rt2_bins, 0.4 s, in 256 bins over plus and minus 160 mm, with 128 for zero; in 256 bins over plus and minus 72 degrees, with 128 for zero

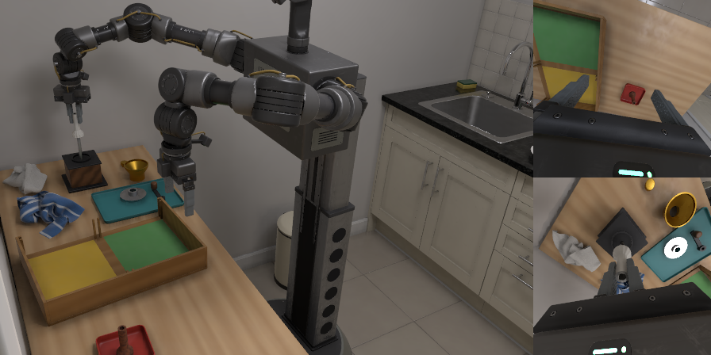R 599 -536 251, 0 0 -100, -84 54 0, 17. L 538 233 326, 0 0 -100, 0 100 0, 110. Base. Camera 957 1265 1010, -48 -73 -49, -85 52 5

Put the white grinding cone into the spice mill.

0 128 128 105 128 128 128 255 128 128 128 128 128 128 0 128 128 128
